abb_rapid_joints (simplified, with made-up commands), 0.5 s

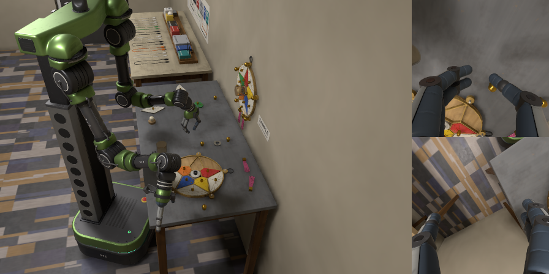R joints 20 18 101 -38 -101 -123, 520 -450 972, 0 0 -100, 0 100 0, 126, tips 0 -75 146, 12 74 147, -12 74 147. L joints -9 -7 117 -29 -85 -130, 452 211 889, -1 -4 -100, 71 70 -4, 27, tips 0 23 145, 12 -21 147, -12 -21 147. Torso joints 668. Base. Camera 839 -1263 2110, -15 75 -64, 97 23 4
T_ROB_R: MoveAbsJ [19.8,17.6,101.4,-38.0,-100.7,-123.1], v10, fine, tool0;
T_ROB_R: g_MoveTo 126.1;
T_ROB_R: Set_thumb [0.0,-74.9,145.6];
T_ROB_R: Set_index [11.5,73.7,146.7];
T_ROB_R: Set_middle [-11.5,73.7,146.7];
T_ROB_L: MoveAbsJ [-8.9,-7.0,117.0,-29.1,-85.0,-130.2], v10, fine, tool0;
T_ROB_L: g_MoveTo 26.7;
T_ROB_L: Set_thumb [0.0,22.5,145.3];
T_ROB_L: Set_index [11.5,-21.3,146.6];
T_ROB_L: Set_middle [-11.5,-21.2,146.6];
Set_torso [668.2];
Set_base [0.0,0.0,0.0];

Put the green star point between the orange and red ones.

T_ROB_R: Set_thumb [0.0,-74.8,145.6];
T_ROB_R: Set_index [11.5,73.6,146.8];
T_ROB_R: Set_middle [-11.5,73.6,146.8];
T_ROB_L: MoveAbsJ [5.2,-6.5,115.9,-33.1,-88.3,-123.9], v200, fine, tool0;
T_ROB_L: Set_thumb [0.0,22.6,145.7];
T_ROB_L: Set_index [11.5,-21.2,146.7];
T_ROB_L: Set_middle [-11.5,-20.9,146.7];
Set_base [0.0,0.1,0.0];
